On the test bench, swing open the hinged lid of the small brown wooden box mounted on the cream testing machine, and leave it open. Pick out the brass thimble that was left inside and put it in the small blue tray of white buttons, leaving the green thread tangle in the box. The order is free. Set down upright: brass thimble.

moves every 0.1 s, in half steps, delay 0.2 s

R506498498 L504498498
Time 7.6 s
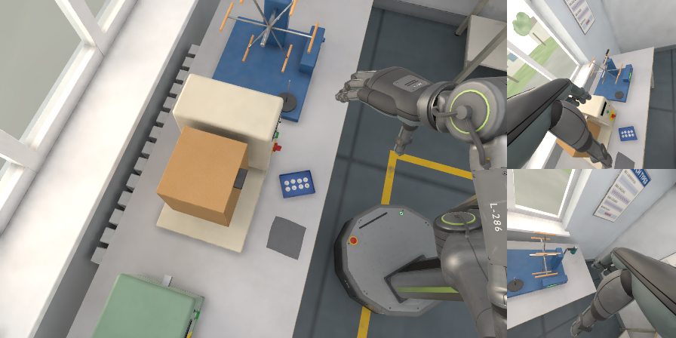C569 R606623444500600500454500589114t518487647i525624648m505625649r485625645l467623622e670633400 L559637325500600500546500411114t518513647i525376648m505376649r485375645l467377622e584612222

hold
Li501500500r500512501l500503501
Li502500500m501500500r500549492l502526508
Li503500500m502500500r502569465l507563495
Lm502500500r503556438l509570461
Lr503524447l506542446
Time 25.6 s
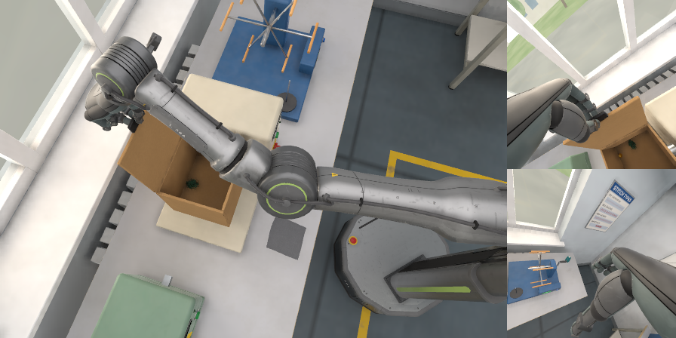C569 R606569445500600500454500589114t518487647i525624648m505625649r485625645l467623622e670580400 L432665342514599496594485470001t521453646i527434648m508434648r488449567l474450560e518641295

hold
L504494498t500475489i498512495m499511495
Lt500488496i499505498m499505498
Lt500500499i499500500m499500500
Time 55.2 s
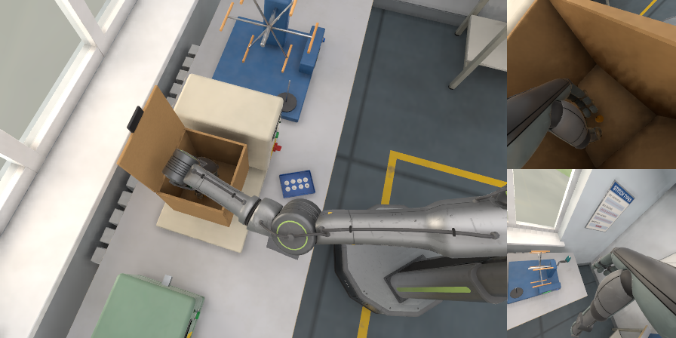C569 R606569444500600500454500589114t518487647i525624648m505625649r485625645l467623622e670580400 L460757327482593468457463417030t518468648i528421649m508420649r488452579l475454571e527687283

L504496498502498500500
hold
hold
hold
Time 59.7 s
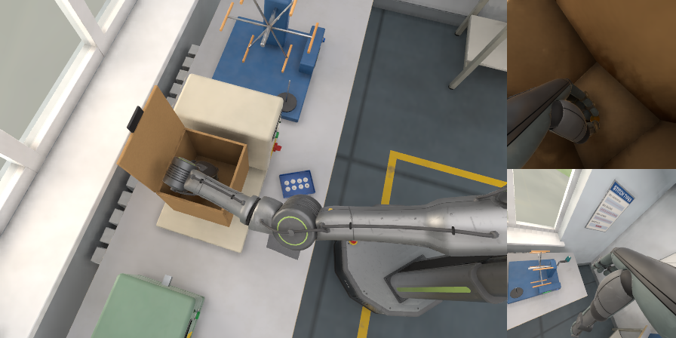C569 R606569444500600500454500589114t518487647i525624648m505625649r485625645l467623622e670580400 L461763327486594469459466415009t519455646i528429648m508427648r488449567l474451561e528687286

L504480496
L504470498t501497499i499501500m500503499
L504462498t500499500m500501500
L504458500
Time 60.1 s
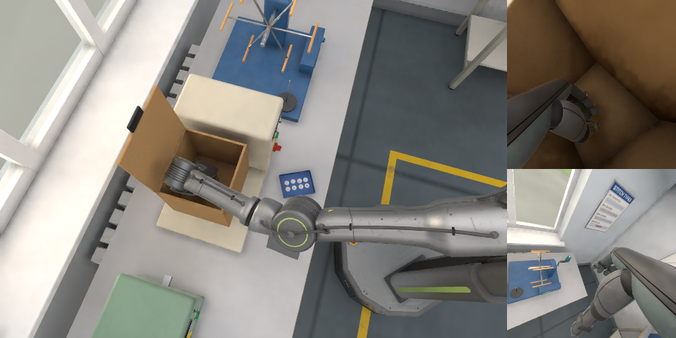C569 R606569444500600500454500589114t518487647i525624648m505625649r485625645l467623622e670580400 L461762326486594469459466415006t518453646i528430648m508428648r488449567l474451561e528687285

L506464498i500501500
L506474498m500502500
hold
hold
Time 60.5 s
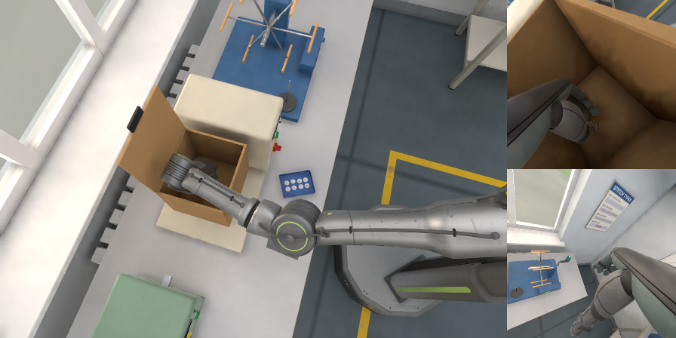C569 R606569444500600500454500589114t518487647i525624648m505625649r485625645l467623622e670580400 L461756326485594469459466415007t519454646i528429648m508428648r488449567l474451561e527686282

Lt500497500
Li500501500
Li500502500m500502499
L508484498t500496499i500503500m500503499
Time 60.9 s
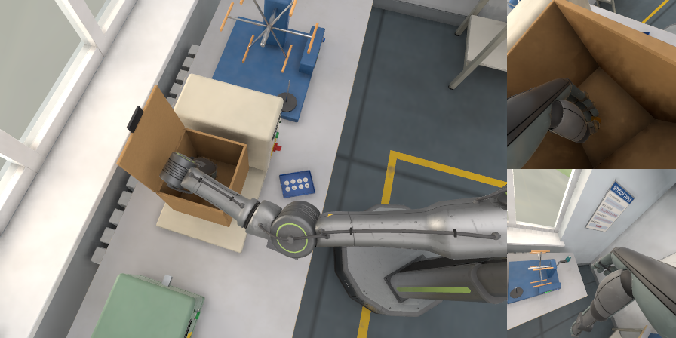C569 R606569444500600500454500589114t518487647i525624648m505625649r485625645l467623622e670580400 L461755326486594469459466415007t519454647i528429648m508429649r488449567l474451561e527686282

L512460495t500495498i500503499
L518430493m500504499
L526402491
L529380488498506502500
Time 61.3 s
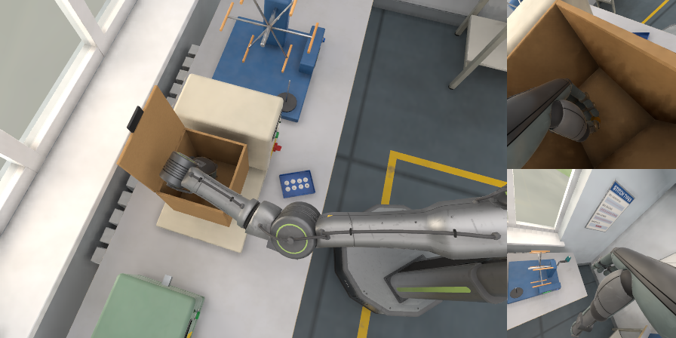C569 R606569445500600500454500589114t518487647i525624648m505625649r485625645l467623622e670580400 L461754326486594469459466415006t519454647i528430649m508429649r488449567l474451561e527686281

L528368491498516504500t501494499
L530360494496528506500t501493498i499503499m499504498
L534358500496538506500
L550362501496544504500t500493497
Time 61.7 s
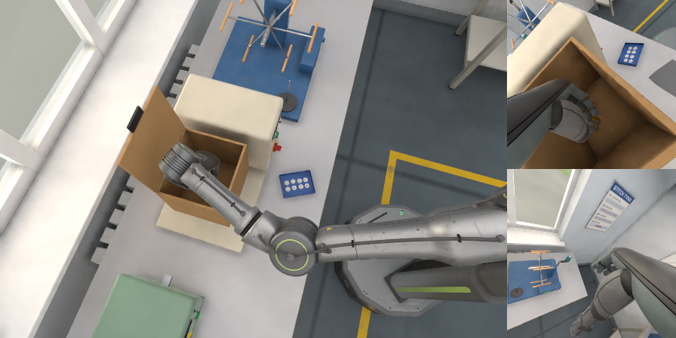C569 R606569444500600500454500589114t518487647i525624648m505625649r485625645l467623622e670580400 L464738325483594469457465417006t519454647i528431648m508430649r488449567l474451561e525681271

L572372504496548500500
L596392503496550494500
L620420504495548488500
L634454503495544482500
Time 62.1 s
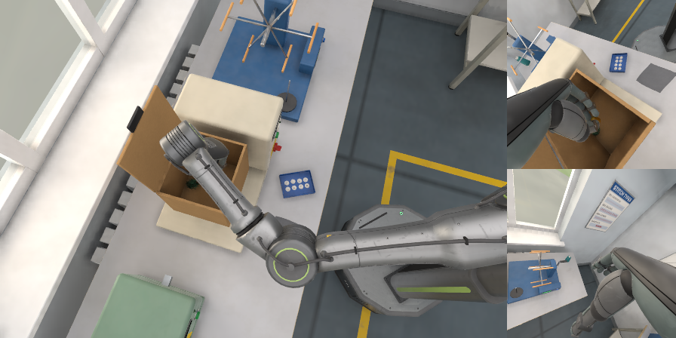C569 R606569445500600500454500589114t518487647i525624648m505625649r485625645l467623622e670580400 L470717326474592472442462428005t519453646i528431648m507430648r488449567l474451561e522673266

L640492505495540476500
L638522505499534472500
L634548505500528468500
L628568505502520468500
